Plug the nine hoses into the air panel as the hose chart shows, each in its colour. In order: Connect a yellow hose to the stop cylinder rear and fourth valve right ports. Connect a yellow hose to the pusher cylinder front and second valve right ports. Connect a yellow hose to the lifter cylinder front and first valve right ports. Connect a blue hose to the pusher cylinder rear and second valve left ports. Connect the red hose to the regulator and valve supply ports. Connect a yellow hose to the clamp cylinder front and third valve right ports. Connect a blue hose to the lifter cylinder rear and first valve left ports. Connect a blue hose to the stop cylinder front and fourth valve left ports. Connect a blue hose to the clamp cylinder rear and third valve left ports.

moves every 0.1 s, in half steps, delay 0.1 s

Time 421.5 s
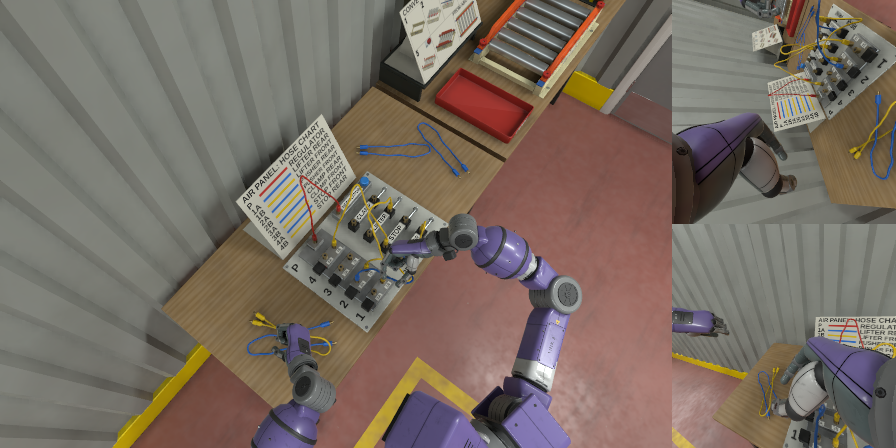C565 R530796344465573441414500551013t515527624i515567625m507543574r490540566e630790330 L459795304431570519474500403014t515474624i515433626m506456574r490460566e450774208

hold
hold
hold
hold
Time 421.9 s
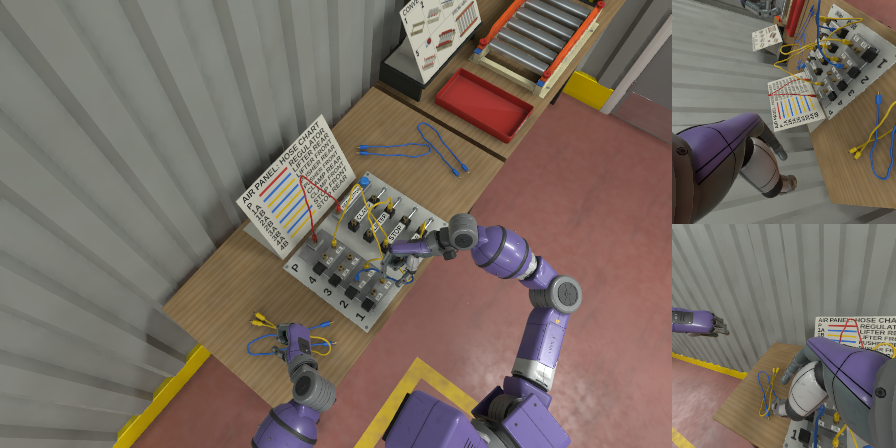C565 R530796344465573441414500551013t515527624i515567625m507543574r490540566e630790331 L459795304431570519474500403014t515474624i515433626m506456574r490460566e450774208

Re496512504
Re491524509
Re488532510 Le500500500
Re485530508
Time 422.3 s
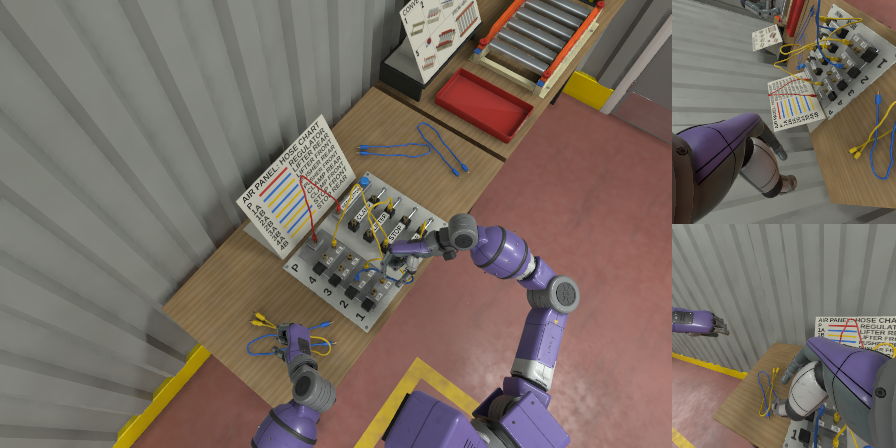C565 R530796344465573441414500551013t515527624i515567625m507543574r490540566e629793331 L459796304431570519474500403014t515474624i515433626m506456574r490460566e450774208

Re485528508
Re486532506
Re480534508
Re479534507
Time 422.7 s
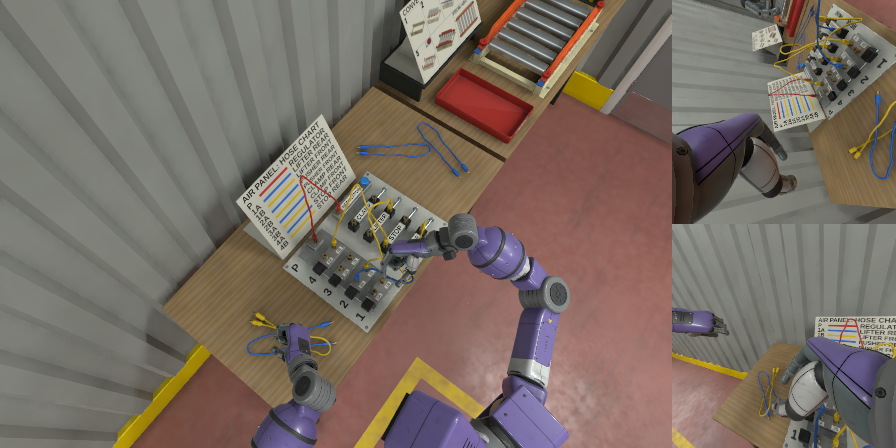C565 R530796344465573441414500551013t515527624i515567625m507543574r490540566e626800333 L459796304431570519474500403014t515474624i515433626m506456574r490460566e450774208

Re474540507
Re472538506
Re475532505
hold
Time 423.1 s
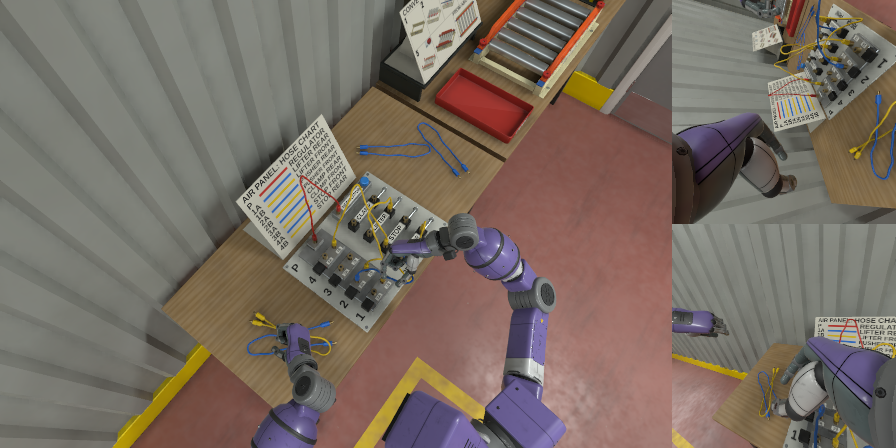C565 R530796344465573441414500551013t515527624i515567625m507543574r490540566e621807334 L459795304431570519474500403014t515474624i515433626m506456574r490460566e450774208

hold
hold
hold
L495512506
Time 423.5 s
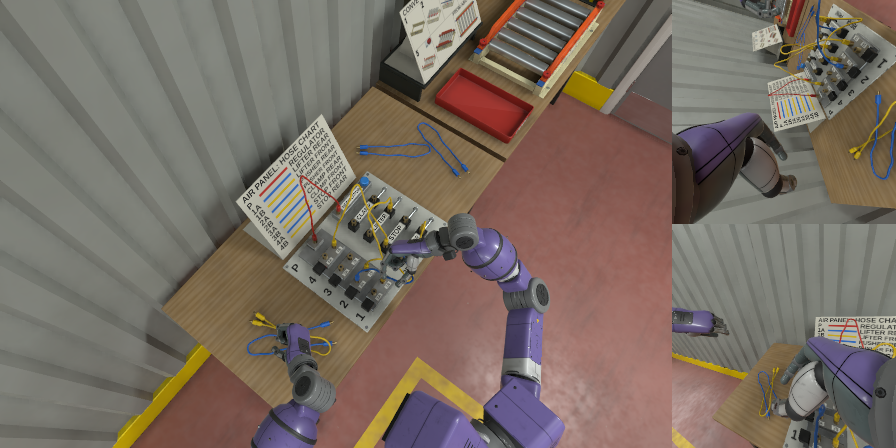C565 R530796344465573441414500551013t515527624i515567625m507543574r490540566e619809335 L459795304431570519474500403014t515474624i515433626m506456574r490460566e450774208

L487526513
R502500501 L477546524
L470560534
R501500503 L462576541
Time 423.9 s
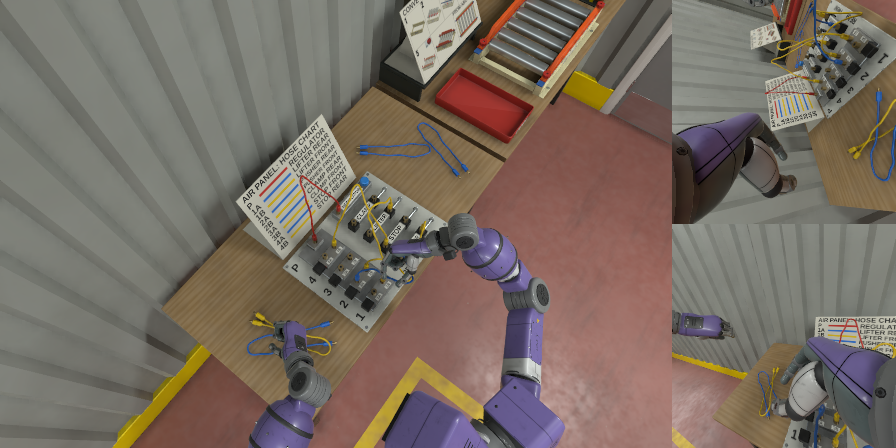C565 R530796344465573441414500551013t515527624i515567625m507543574r490540566e619809335 L455802308431570518475500403014t515474624i515433626m506456574r490460566e449777210

R501500503 L460582545
L456588548e496540527
R502500501 L456588548e497538528
L457586546e501538530
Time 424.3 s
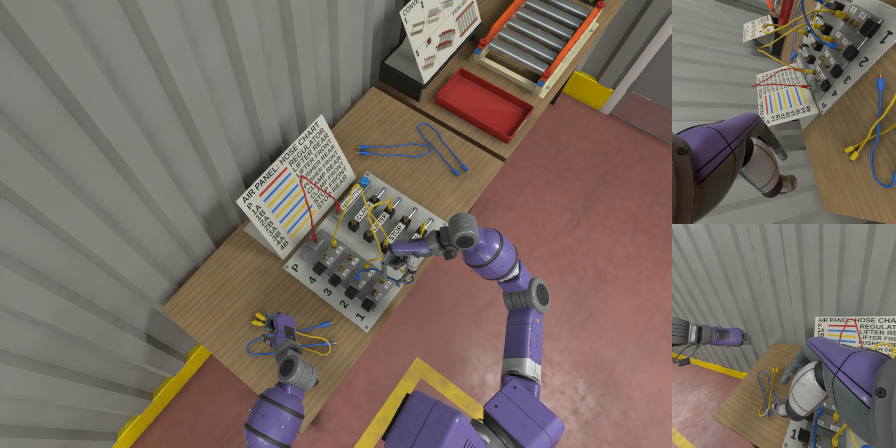C565 R531796344465573441414500551013t515527624i515567625m507543574r490540566e620809335 L447820317431570518475500403014t515474624i515433626m506456574r490460566e448785215

R504500502 L456588548e503542535
L456584548e505546536
R501502503 L456590548e507550539
R501498503 L458582544
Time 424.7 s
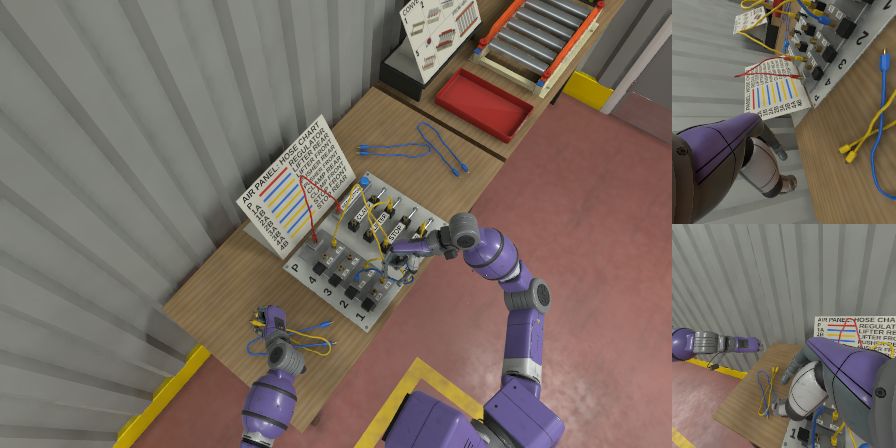C565 R531796344465573441414500551013t515527624i515567625m507543574r490540566e620809335 L438838327431570518475500403014t515474624i515433626m506456574r490460566e448794222

R502498501500502500500 L461588543
R502498501 L469590536
L476594526
L486590515
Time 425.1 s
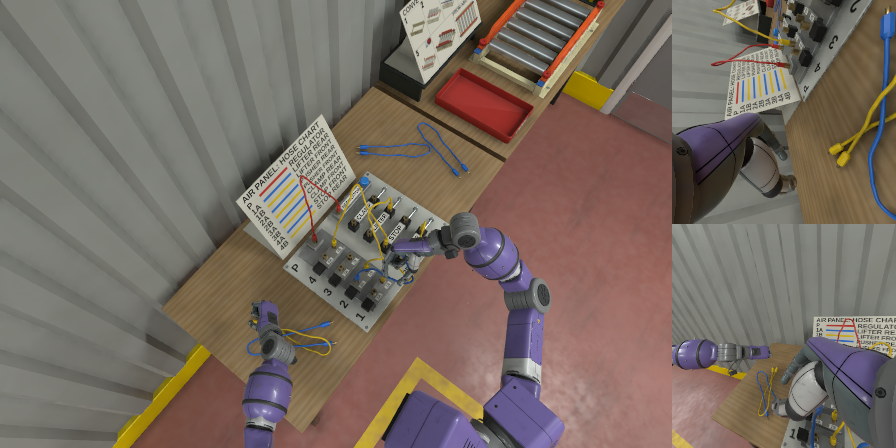C565 R531795345465573442414500551013t515527624i515567625m507543574r490540566e620809335 L430857336431570518475500403014t515474624i515433626m506456574r490460566e451805231

R500500500 L493584505e514544518
L499564502
L500542500
L502522501
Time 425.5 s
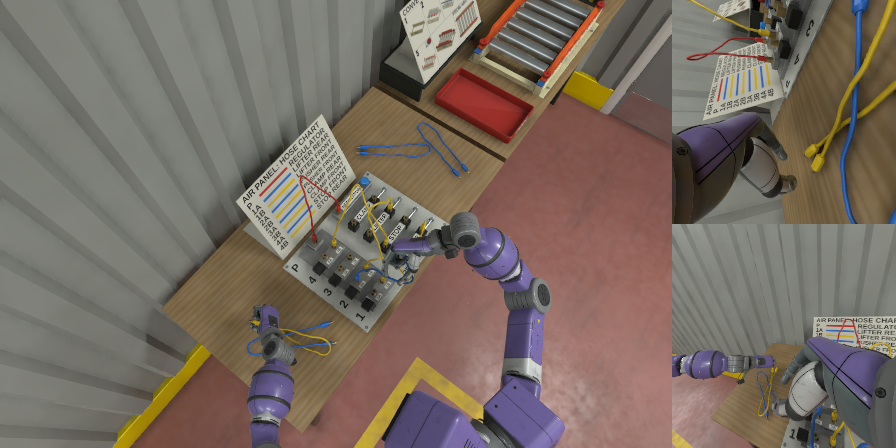C565 R531795345465573442414500551013t515527624i515567625m507543574r490540566e620809335 L429873337431570518474500403014t515474624i515433626m506456574r490460566e454814234

hold
hold
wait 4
L493506501t500496500i500506500
L486512502499500502500
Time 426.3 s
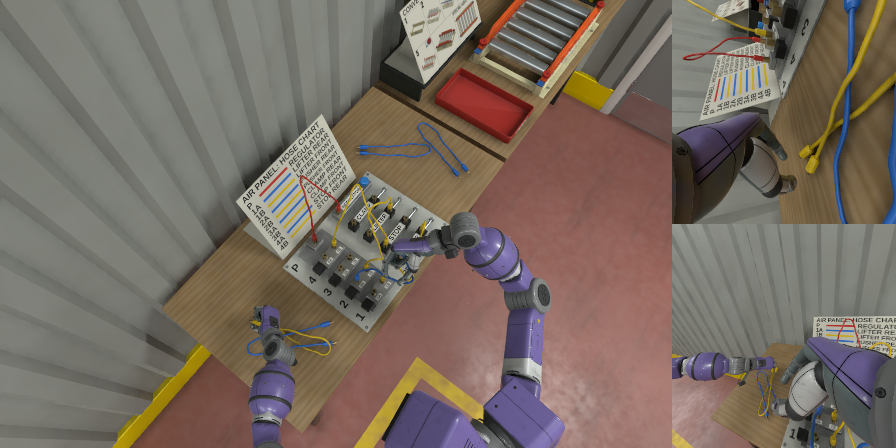C565 R531795345465573442414500551013t515527624i515567625m507543574r490540566e620809335 L429874337431570519474500403014t515473624i515433626m506456574r490460566e455816235

L478522505
L474528507t500501500
L478530505t500495499i501507498m500500499r500500499
L485528504t500499500i500500499m499500500r499500500
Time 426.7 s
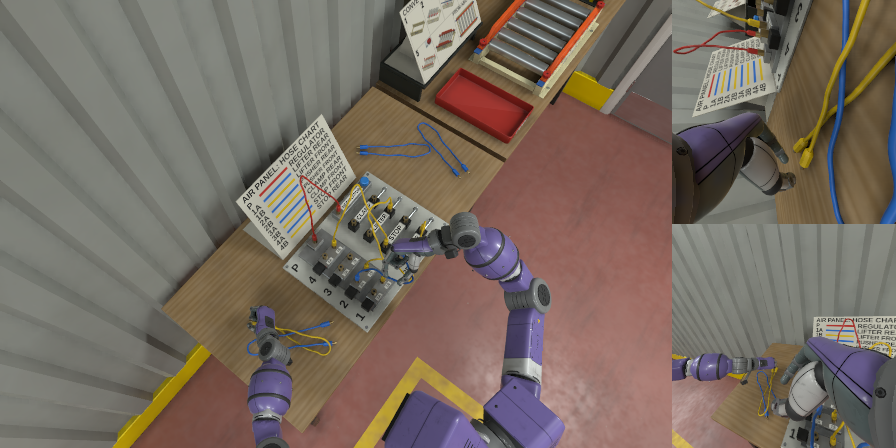C565 R531795345465573442414500551013t515527624i515567625m507543574r490540566e620809335 L424879338430569518474500403008t515470624i515439626m506456574r490460566e456818237

L495526502t500498500i500503499r500500499
L498522499t501494498i501506498m500500498r500500498
L498516499500498500500t501487496i502512496m501500497r500500497
L500512500t501487496i502512496r500500497
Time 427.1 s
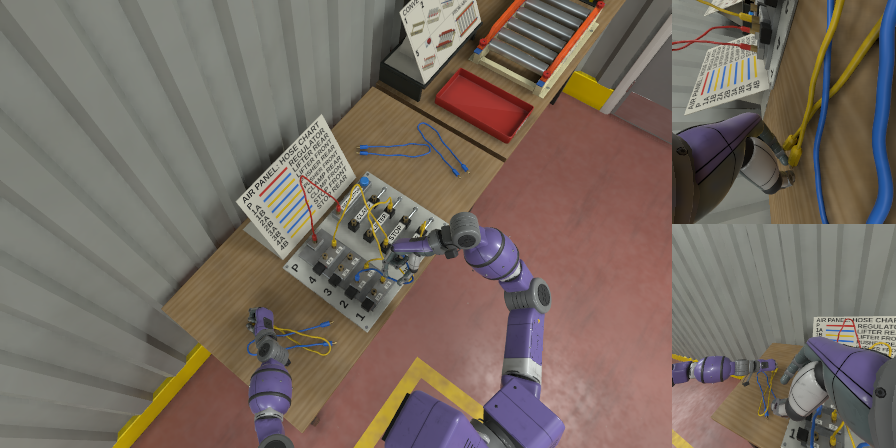C565 R531795345465573442414500551013t515527624i515567625m507543574r490540566e620809335 L423884338430569518474500403000t515465623i516445624m506456573r490460565e458821238

Lt499505502i498491503m500500502r500500502
Lt500508503i498488503
Lt501509503i498487503
Li499494501
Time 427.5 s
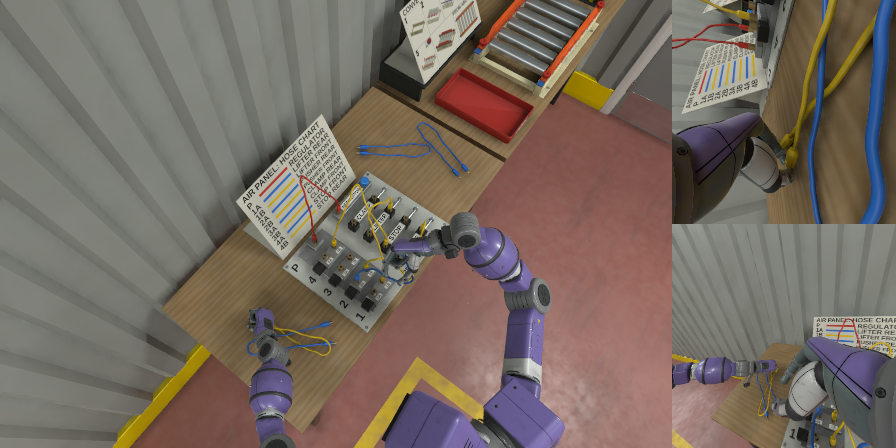C565 R531795345465573442414500551013t515527624i515567625m507543574r490540566e620809335 L423885338430569518475500403004t515467624i516440625m506456574r490460566e459822239

Lt500501500i500499500
Lt500498500i500502500
hold
hold
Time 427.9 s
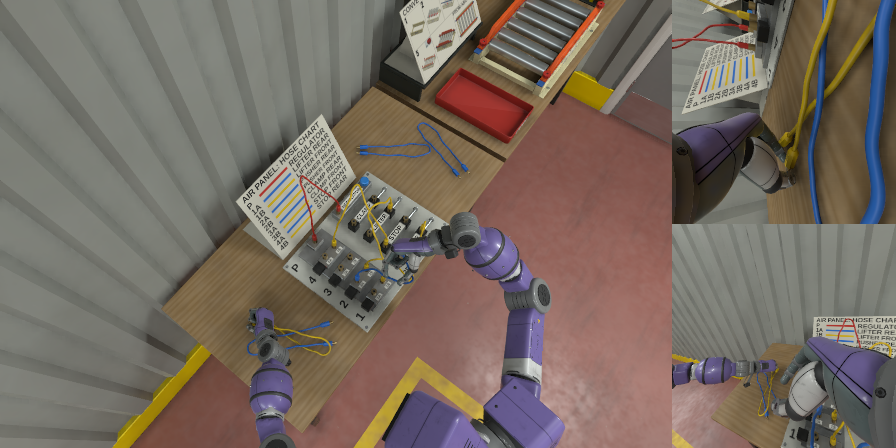C565 R531795345465573442414500551013t515527624i515567625m507543574r490540566e620809335 L423885338430569518475500403007t515469625i515438626m506456574r490460566e459822239

hold
hold
Lt500494500i501506500
L499500502500502500500
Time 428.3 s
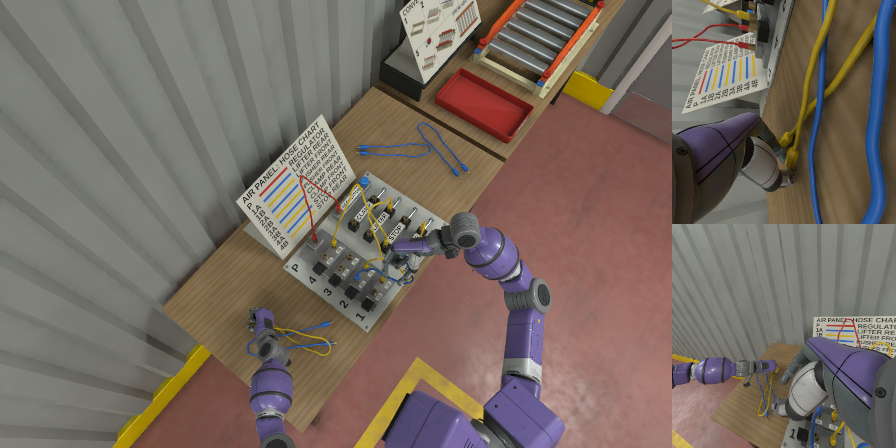C565 R531795345465573442414500551013t515527624i515567625m507543574r490540566e620809335 L423885339430569518475500403005t515468625i515438626m506456574r490460566e459822239

Lt500494500i501507500
Lt500494499i501507499
Lt500496499i501504499
Lt500491497i501509497m500500498r500500498
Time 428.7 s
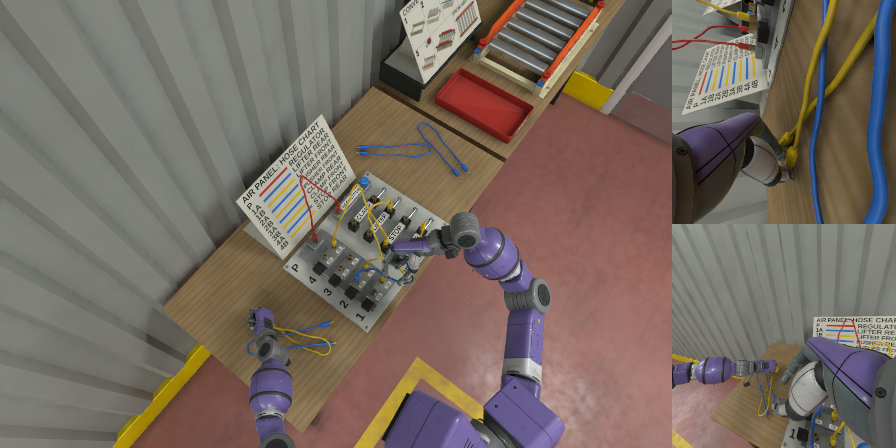C565 R531795345465573442414500551013t515527624i515567625m507543574r490540566e620809335 L423885339430569518474500403000t515463625i516444626m506456574r490460566e459822239

L497500496t501486494i502514494m500500497r500500497
L494498495t501485494i502515494m500500497
L489498490t502484495i503516494m500500497r500500497
L485498486t502484495m500500497r500500497
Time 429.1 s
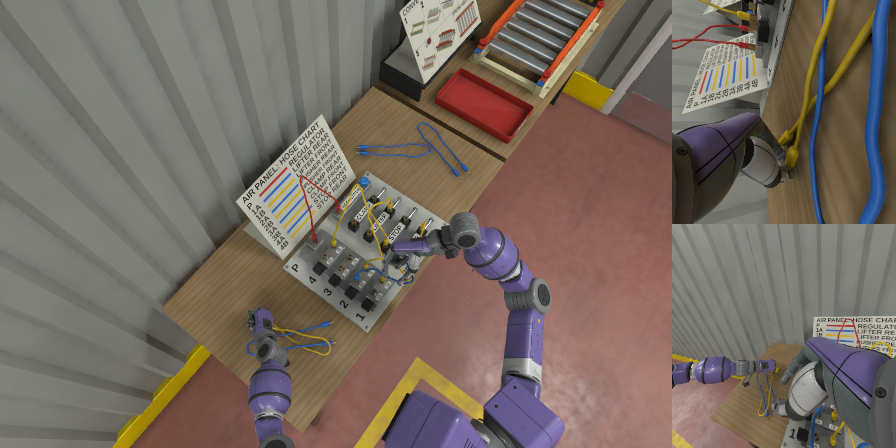C565 R531795345465573442414500551013t515527624i515567625m507543574r490540566e620809335 L422885338430569518474500403000t515461624i516445626m506456571r490460563e458822238

L479500483m500500497
L479500483m500500497r500500497
L481500484
L485500486m500500497r500499497
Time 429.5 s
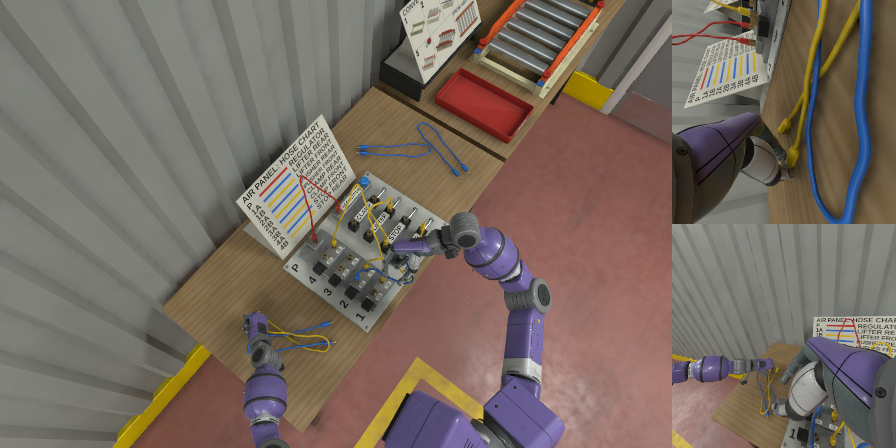C565 R531795345465573442414500551013t515527624i515567625m507543574r490540566e620809335 L418885335430569518474500403000t515461625i517445626m506456568r490459560e457821236

L490500493
L496502498
Lm500500497r500499498
hold
